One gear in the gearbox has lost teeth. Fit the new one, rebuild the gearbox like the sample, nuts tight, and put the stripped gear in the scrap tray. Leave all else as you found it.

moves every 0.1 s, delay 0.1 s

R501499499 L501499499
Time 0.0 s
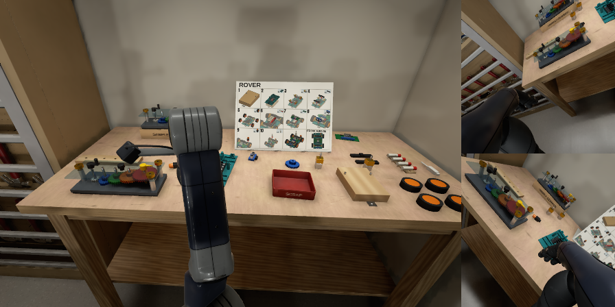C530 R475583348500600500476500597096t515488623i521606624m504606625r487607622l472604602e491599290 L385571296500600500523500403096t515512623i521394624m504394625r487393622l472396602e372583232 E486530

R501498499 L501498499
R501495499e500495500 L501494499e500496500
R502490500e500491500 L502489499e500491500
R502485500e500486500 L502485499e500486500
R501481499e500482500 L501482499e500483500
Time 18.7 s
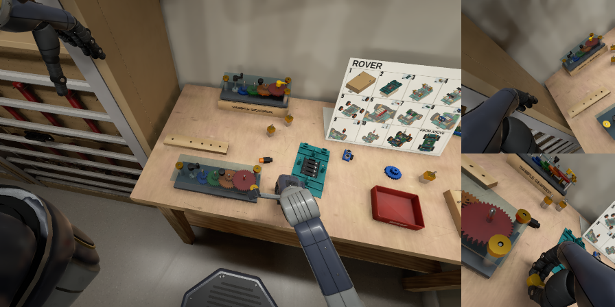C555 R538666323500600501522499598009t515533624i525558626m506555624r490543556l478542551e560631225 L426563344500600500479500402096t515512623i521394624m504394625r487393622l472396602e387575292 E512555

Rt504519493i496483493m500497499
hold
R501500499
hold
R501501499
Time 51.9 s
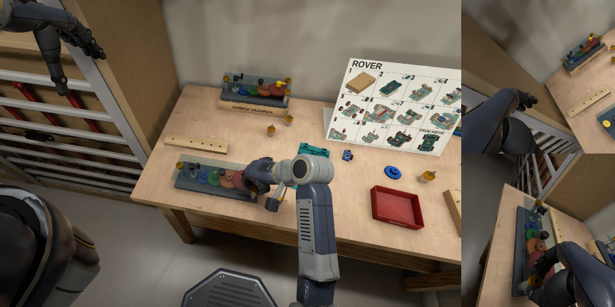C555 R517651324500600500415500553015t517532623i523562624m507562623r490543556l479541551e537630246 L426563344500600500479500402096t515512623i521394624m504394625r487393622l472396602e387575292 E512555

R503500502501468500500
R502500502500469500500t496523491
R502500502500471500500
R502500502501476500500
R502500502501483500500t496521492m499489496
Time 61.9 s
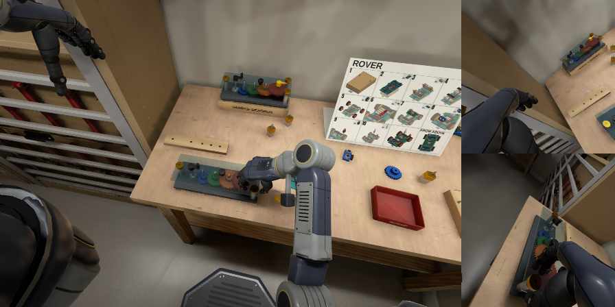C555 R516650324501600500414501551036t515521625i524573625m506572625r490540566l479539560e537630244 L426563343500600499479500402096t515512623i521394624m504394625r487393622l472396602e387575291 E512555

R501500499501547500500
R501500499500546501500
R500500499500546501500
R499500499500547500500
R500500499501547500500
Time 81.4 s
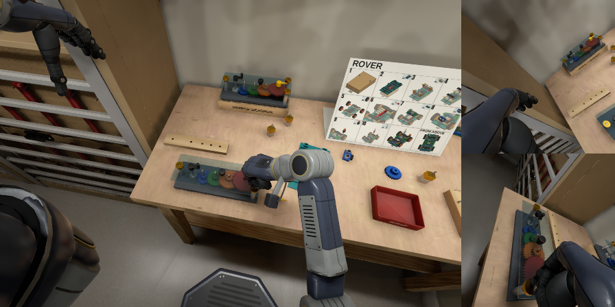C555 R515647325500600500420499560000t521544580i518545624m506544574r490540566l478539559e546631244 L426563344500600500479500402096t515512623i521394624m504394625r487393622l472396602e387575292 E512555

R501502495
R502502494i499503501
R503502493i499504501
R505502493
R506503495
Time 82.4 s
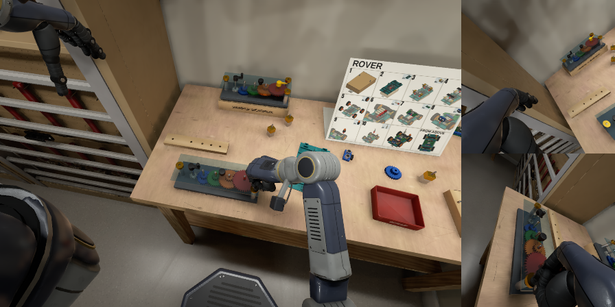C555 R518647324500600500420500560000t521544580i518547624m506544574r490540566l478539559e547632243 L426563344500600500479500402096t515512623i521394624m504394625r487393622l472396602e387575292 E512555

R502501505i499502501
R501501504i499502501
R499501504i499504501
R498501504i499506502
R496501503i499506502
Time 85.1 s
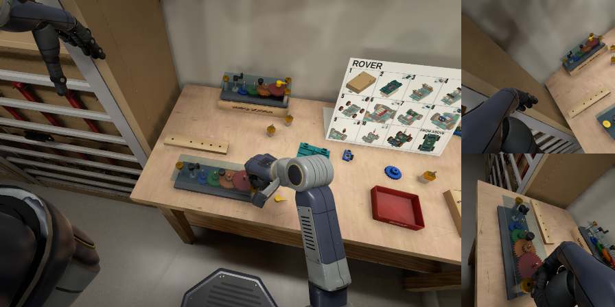C555 R516644324500600500439500579006t519537607i517569629m505548597r490540566l478539559e548632240 L426563344500600500479500402096t515512623i521394624m504394625r487393622l472396602e387575292 E512555

Rt496455517i506536495m501555528
Rt498470501i505520495m501541509
Rt499486498m501518500
hold
hold
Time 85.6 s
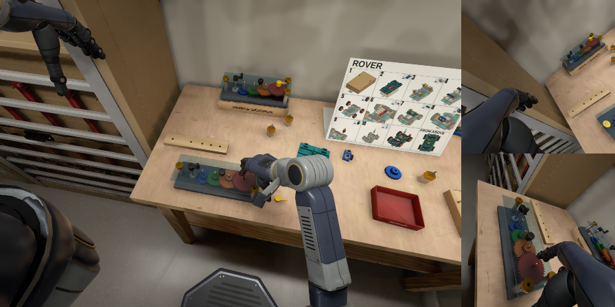C555 R516644324500600500439500579096t515488623i523601626m506606625r490540566l479539559e548632240 L426563344500600500479500402096t515512623i521394624m504394625r487393622l472396602e387575291 E512555

R501500499500503500500t500513501i501495500m500490500
R501500499500507500500i500491500m500488500
R501499499501511500500t500514501i500493499m500488500
R501499499501514500500t500512500i500497498m500488500
R501500499500516501500t500513500i500494499m500488500
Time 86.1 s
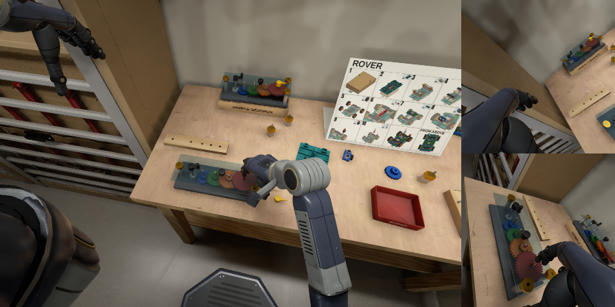C555 R516644324500600501452500588072t515505625i523592626m506592625r490540566l479539559e548632238 L426563344500600500479500402096t515512623i521394624m504394625r487393622l472396602e387575291 E512555

R500500498500516500500t500512500i500489500m500488500
R500500499500517500500t500511500i500489500m500488500
R501499499500517500500t500508500i500489500m500489500
R501500499500517500500t500502500i500490500m500495500
R500500498500517500500t500502500i500495500m500496500
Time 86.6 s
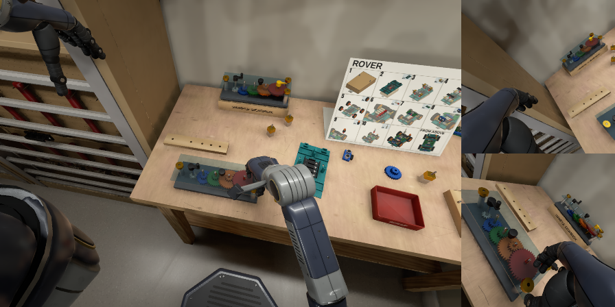C555 R516644324500600500483500599040t515520625i523576626m506574625r490540566l479539559e549632237 L426563344500600500479500402096t515512623i521394624m504394625r487393622l472396602e387575291 E512555

R500500498500517500500t500500499i500499500m500499500
R500500499500517500500t501508499i500497499m500495499r500500498l500500499
R501501500500517500500t500502500i500497500m500499500r500500499l501500500
R501501500500517500500t500509499i500494499m500495499r500500498l500500499
R500502499500517500500t499497500i501500500m500502500r500500501l500500501
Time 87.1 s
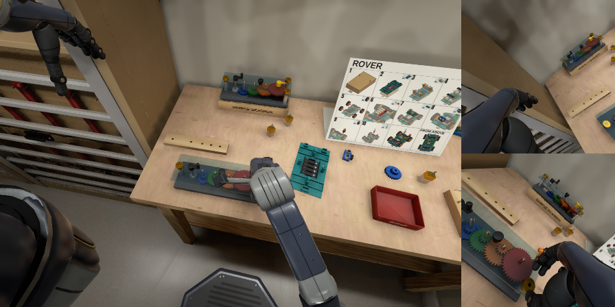C555 R517644324500600500516500599031t515524624i523571625m506570625r490540565l479539559e547632239 L426563344500600500479500402096t515512623i521394624m504394625r487393622l472396602e387575292 E512555

R500502499501517500500i500502500
R501502499500517500500t500495501m500503501
R501502499500517500500
R500502499500517500500e487498506
R500502498500517500500
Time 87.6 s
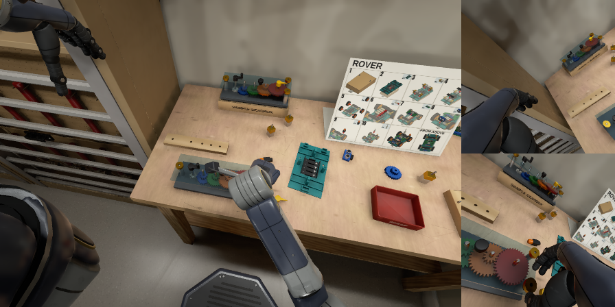C555 R516646324500600501548500588036t515521624i523572625m506572626r490540566l478539560e543631242 L426563344500600500479500402096t515512623i521394624m504394625r487393622l472396602e387575292 E512555

R500502498500517500500
R501503499500517500500
R501503499500517500500
R501503499500517500500
R501502499499517500500
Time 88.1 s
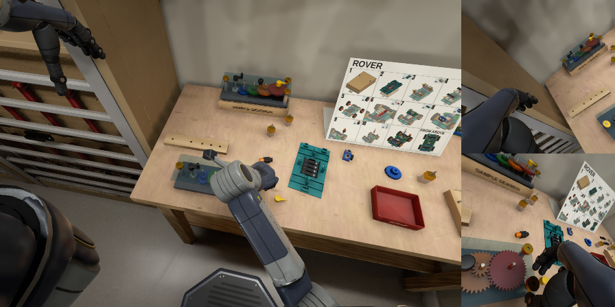C555 R516647324500600501574500567036t515521625i523573625m506572626r490540566l478539560e537630246 L426563344500600500479500402096t515512623i521394624m504394625r487393622l472396602e387574292 E512555

R501501499499517500500
R501502499500517500500
R501502498500517500500
R501502498500517500500
R501502499500517500500
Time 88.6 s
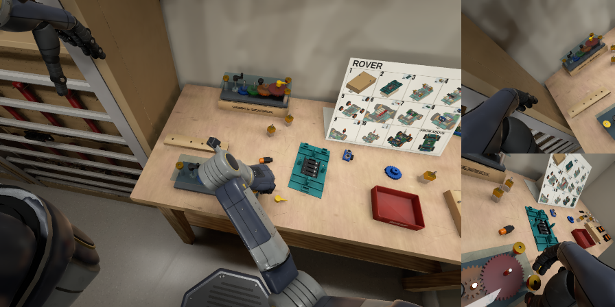C555 R517649324500600500592500539036t515521625i523573625m506572626r490540566l478539560e531627251 L426563344500600500479500402096t515512623i521394624m504394625r487393622l472396602e387574292 E512555

R501502499500516500500
R500502499500514500500e485493505
R500501499500511500500e484493501
R500500499500508500500
R501500499500505500500e492496500
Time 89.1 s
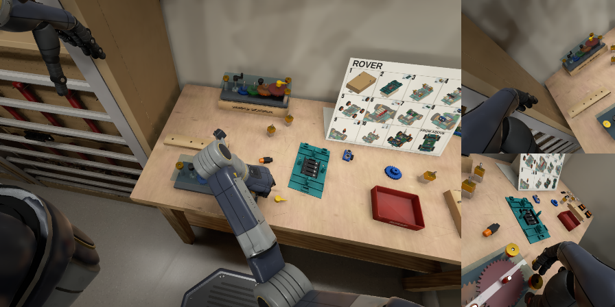C555 R517650324500600500599500515036t515521625i523573625m506572626r490540566l478539560e524624253 L426563344500600500479500402096t515512623i521394624m504394625r487393622l472396602e387575291 E512555

hold
hold
hold
Rt500506500i500492500m500494500
Ri500490500
Rt500506500i500495500m500494500
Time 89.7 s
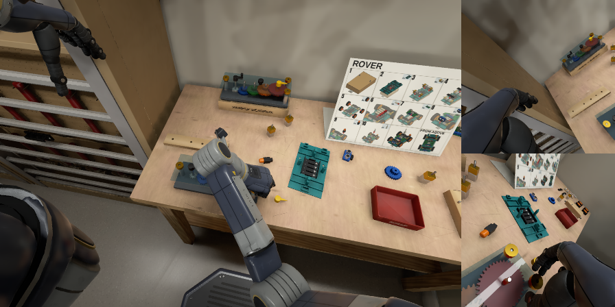C555 R517650324500600500599500514027t515525625i523566625m506568626r490540566l478539560e523623253 L426563344500600500479500402096t515512623i521394624m504394625r487393622l472396602e387575291 E512555

Rt500505500i500496500m500494500
Rt500501500i501500500m500499500
Rt500505498i500497499m500497498r500500499l501500499
Rt501513496i499494498m500494497r500500497l501500497
Rt502520493i498490497m499490496
R501499498500495500500r500500497l501500497
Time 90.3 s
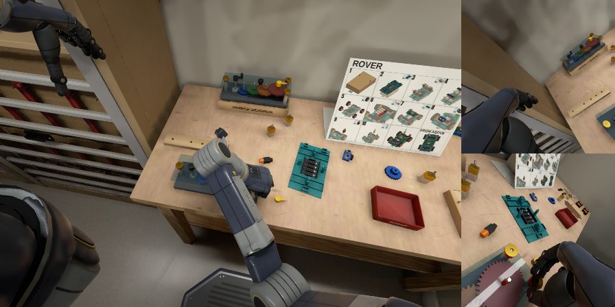C555 R517650324500600500599500514018t515531624i523562625m507565625r490540564l479539558e523623253 L426563344500600500479500402096t515512623i521394624m504394625r487393622l472396602e387575291 E512555

R501499498500487500500t501512497i499494499m500493498r500500497l501500497
R501499498500477500500
R501499499500467500500t499512497r500500497l500500498
R501499499500461500500r500500497l500500498
R501499499500460500500l500501498
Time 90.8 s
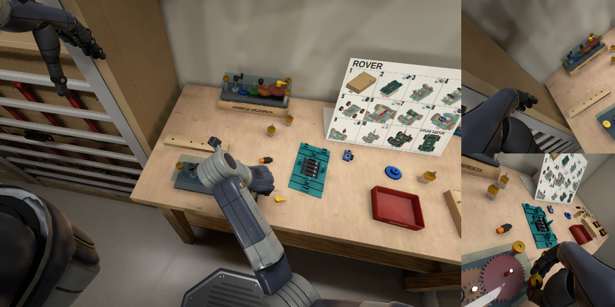C555 R517650324501600500585500553017t516530624i523561625m506563625r490540560l479539554e533629246 L426563343500600500479500402096t515512623i521394624m504394625r487393622l472396602e387575292 E512555

R501499499501460500500t499515495i499494498m499493497r500501498l500501498
R501500499501459501500t499517494i499493497
R502500499500459501500t499519493i499492497m499492496r500501498l500501499
R502499499500460500500r499501499
R502499500500460500500l500501499
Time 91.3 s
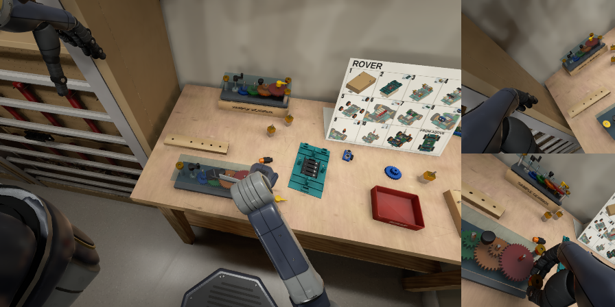C555 R516650324500600500522500598016t516531624i523561625m505563625r490541557l479541552e548632236 L426563344500600500479500402096t515512623i521394624m504394625r487393622l472396602e387575292 E512555

R502499500500460501500r500501499l500501499
R502499500501460501500
R503499501501460500500
R503498501500460500500
R502498501500460501500
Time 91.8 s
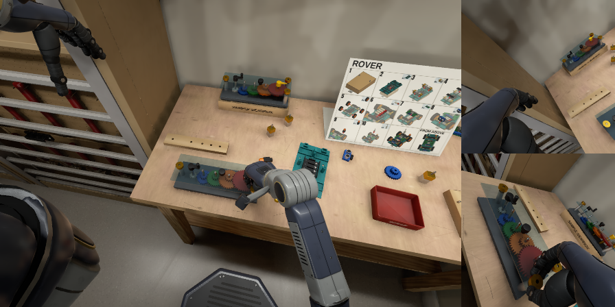C555 R516650324501600500447501585016t517531624i524561625m505563624r490542556l478542551e548632237 L426563344500600500479500402096t515512623i521394624m504394625r487393622l472396602e387575292 E512555

R502499502500459501500t497518494r499501500e483496529
R502498502500459501500
R501498502500460501500
R501498502500460500500
R501498502500464500500
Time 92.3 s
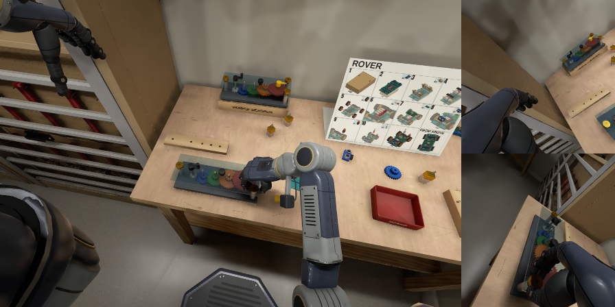C555 R516650323500600500403500523016t517531624i524561625m505563624r490543556l478542551e542629254 L426563344500600500479500402096t515512623i521394624m504394625r487393622l472396602e387575292 E512555

R500498502500472500500
R500498502500483501500
R500498502499493501500
hold
R500498502500500500500t496518494m501493498
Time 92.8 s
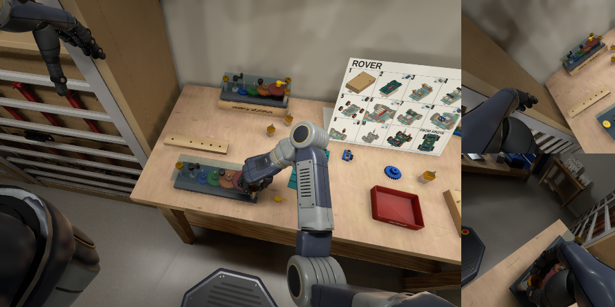C555 R516650323500600500401500486016t517531624i524561625m505563624r490543556l478542551e541626261 L426563344500600500479500402096t515512623i521394624m504394625r487393622l472396602e386575292 E512555

hold
Rt497509498i499496499m500496499
Rt501500500i499500500m499499499
Rt501499500i500502500m499501499
Rt500498500i500503500m499503500
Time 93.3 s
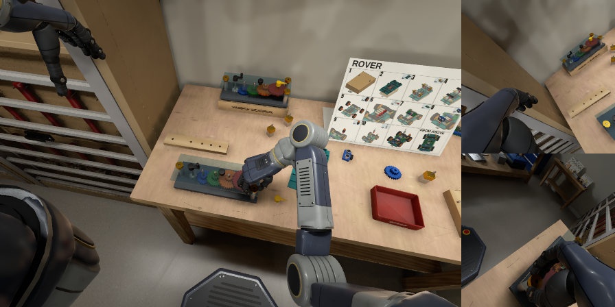C555 R516650323500600500401500486019t517529624i523562625m506564625r490543556l478542551e541626261 L426563344500600500479500402096t515512623i521394624m504394625r487393622l472396602e387575292 E512555

Rt499497500i500503500m500504500
Rt498495500i500506500m500505501r500499502l500499501
Rt498494500i500507500m501504500r500499504l501497503
Rt499496500i500505500m501503500l501498505
Rt499499500r500499506
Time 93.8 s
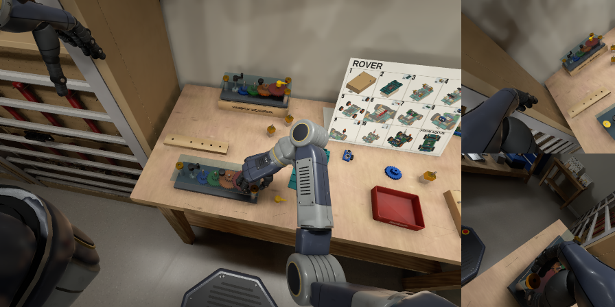C555 R516649324500600500401500486032t516523624i524570625m506569625r490542559l478540553e541626261 L426563343500600500479500402096t515512623i521394624m504394625r487393622l472396602e387575291 E512555

Rm500501500l500500502
R501500499500506500500r500499505l500500503
R501500499500516500500r500500502
R500500498500529500500r500500502l500500503
R500499498501542500500
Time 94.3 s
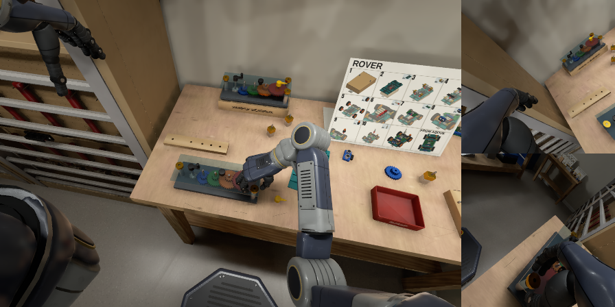C555 R516650324500600500400500504033t515523624i524571625m506571625r490541565l478539558e542628255 L426563343500600499479500402096t515512623i521394624m504394625r487393622l472396602e387575291 E512555

R501500498501548500500
R501500498500550500500
R500500499500550500500
R500500499501549500500
R500500499501549500500
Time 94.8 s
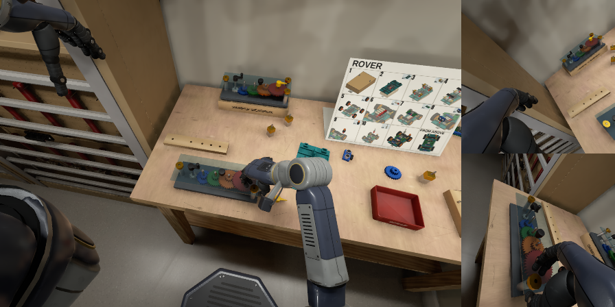C555 R516650324501600499443501582033t515523624i524571625m506571625r490541566l478539559e549632235 L426563344500600500479500402096t515512623i521394624m504394625r487393622l472396602e387575292 E512555

R500500499501549500500
R500500499500549500500
R500500499500550500500e481498513
R500500500500551500500
R500500499500551500500
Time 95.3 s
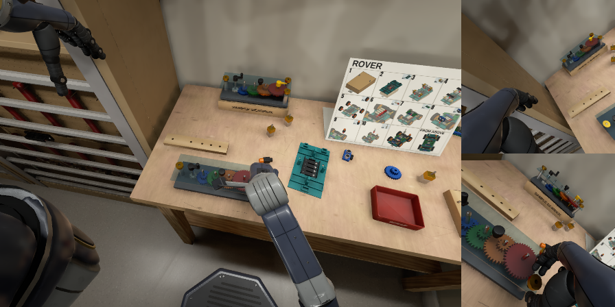C555 R516650324500600500534500594033t515523624i524571625m506571625r490541566l478539559e543632239 L426563344500600500479500402096t515512623i521394624m504394625r487393622l472396602e387575292 E512555

R501500499499551499500
R501500499499551499500
R501500499499547500500
R500499498499537500500
R500499498499525500500e476488512
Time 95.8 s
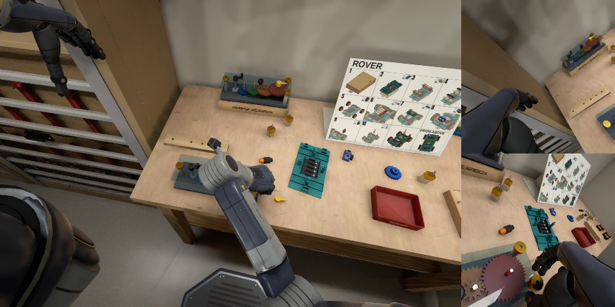C555 R517650324500600501596500530033t515523624i524571625m506571625r490541566l478539559e525625251 L426563344500600500479500402096t515512623i521394624m504394625r487393622l472396602e387575291 E512555

R501500498500512500500
hold
hold
hold
Rt500505500i500496500m500496500
R500499499
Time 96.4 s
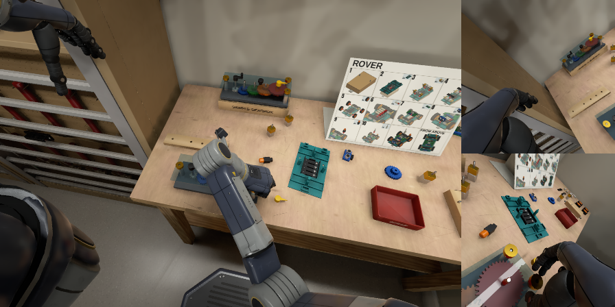C555 R517650324500600500599500514033t515523624i524571625m506571625r490541566l478539559e522623252 L426563344500600500479500402096t515512623i521394624m504394625r487393622l472396602e387574292 E512555

Rt500505500i500496500m500496500
Rt500504500i500496500m500496500
Rt500504500i500496500m500496500
Rt500501500i500498500m500499500
Rt500506498i500499499m500498499r500500499
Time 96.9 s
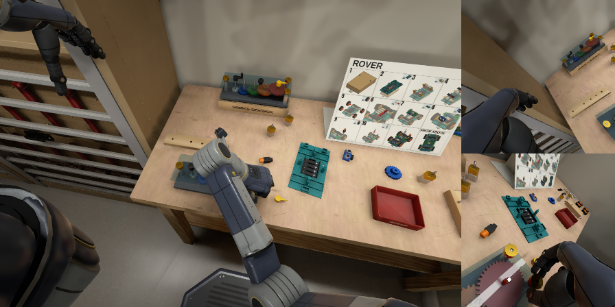C555 R517650324500600500599500514020t515529625i524564625m506565625r490541566l478539559e522623252 L426563344500600500479500402096t515512623i521394624m504394625r487393622l472396602e387574292 E512555

Rt501514495i499496498m500494497r500500497l501500498
Rt502520493i499492497m500491496
Rt501518494i499493498r500500497l501501497
R502499499500497500500t501513496i499495499m499493497r500500497
R502499499500489500500t500511497i499496500m499493498l501500498
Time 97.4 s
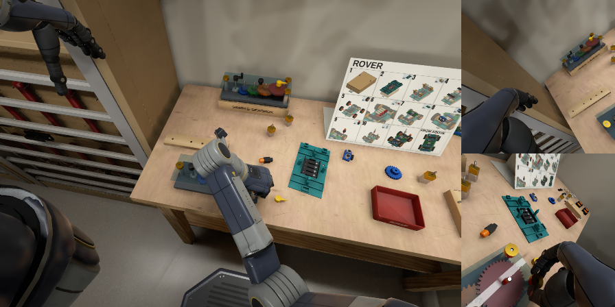C555 R517650324500600500599500516017t516531624i523562624m506564624r490541562l479540556e522623252 L426563344500600499479500402096t515512623i521394624m504394625r487393622l472396602e387574292 E512555

R502500499500479500500t500513496r500500497l500500498
R502500499500468500500t500515495i500495498l500500498
R502499499500461500500t500518494i499494498m500492497r500501497l500500498
R502499499500459500500t500519494i499494498r500501497l500501498
R502499499500459500500l500501498
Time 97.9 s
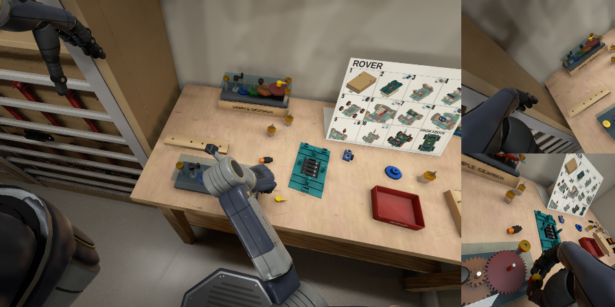C555 R517650324500600500572500569016t517531624i523562624m506563624r490541558l479540553e536630244 L427563344500600500479500402096t515512623i521394624m504394625r487393622l472396602e387574292 E512555

R502499499500459500500r500501498
R502499500501459500500
R502499500501459500500t498518494r500501499l500501499
R502499500500460501500
R502499500500460501500
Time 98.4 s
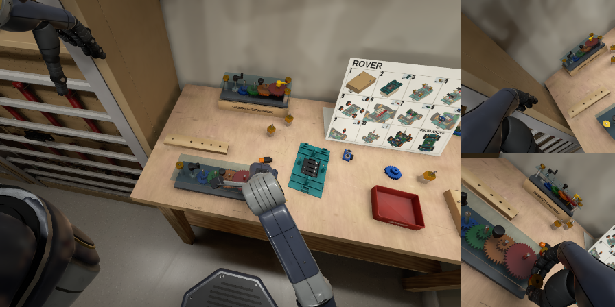C555 R516650324500600499503501600016t517531624i523562624m506563624r490542556l478542551e549632235 L426563344500600500479500402096t515512623i521394624m504394625r487393622l472396602e387574292 E512555

R502499501501459500500
R502499501501459500500
R502499501501459501500
R502499502501459501500
R501499502500459501500e482495527
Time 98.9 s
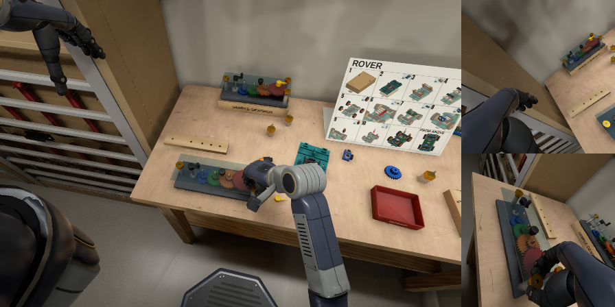C555 R516650324501600500431501573016t517531624i523562624m506563624r490542556l478542551e547632239 L426563344500600500479500402096t515512623i521394624m504394625r487393622l472396602e387574292 E512555

R501499502500459501500t497519493r500501500
R500499502501459501500
R500498502501459501500
R500498502500462500500
R500498502500470500500
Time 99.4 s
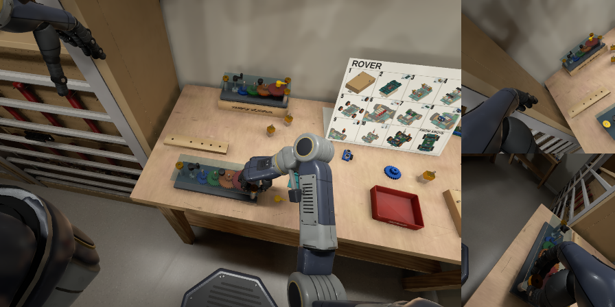C555 R516650323501600499400501505016t517531624i523562624m506563624r490543556l478542551e540628257 L426563344500600500479500402096t515512623i521394624m504394625r487393622l472396602e386575292 E512555

R500498502501480501500t496518494
R499498502501490501500
hold
hold
hold
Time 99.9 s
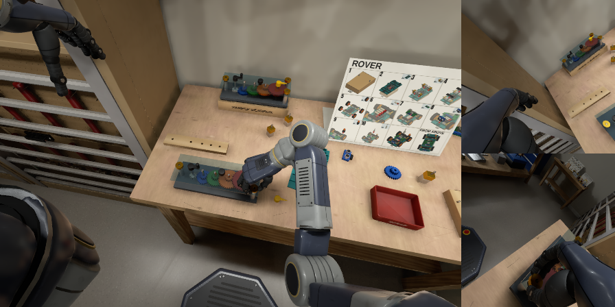C555 R516650323500600500401500486017t517531624i523562625m506563624r490543556l478542551e540626261 L426563344500600500479500402096t515512623i521394624m504394625r487393622l472396602e386575292 E512555

Rt497511497i500496499m500496499
Rt499502500i500499500m500499500
Rt500499500i500501500m500501500
Rt500498500i499503500m500503500
Rt499497500i500504500m500504500
Rt498495499i500506500m500506500r500499501l500499501
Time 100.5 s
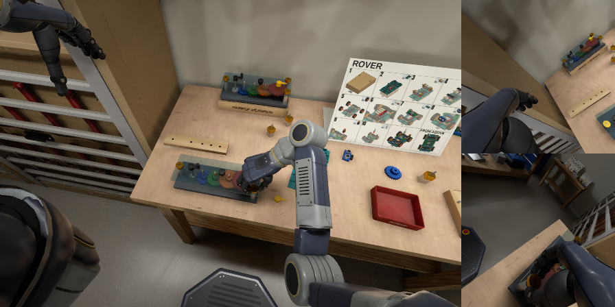C555 R516650324500600500401500486024t518527625i523565625m506566625r490543556l478542551e540626261 L426563344500600499479500402096t515512623i521394624m504394625r487393622l472396602e387575291 E512555

R501499499t497495499r500500503
Ri500504501r500498506l501498505
Rt499498501m500502501r500499504l500499503
Rr500497504l501499506
R501500499500504500500r500498503
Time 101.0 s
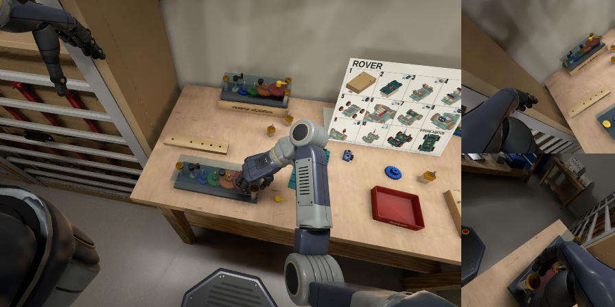C555 R516649324500600500401500486034t515522625i523571626m506571625r490541562l478540556e540626261 L426563343500600500479500402096t515512623i521394624m504394625r487393622l472396602e387575291 E512555

R501500499500514500500r500499503l501499504
R500500498500526500500
R500500498500539500500r500500502l500500501
R501500499501548500500r500501501
R501500498501551500500
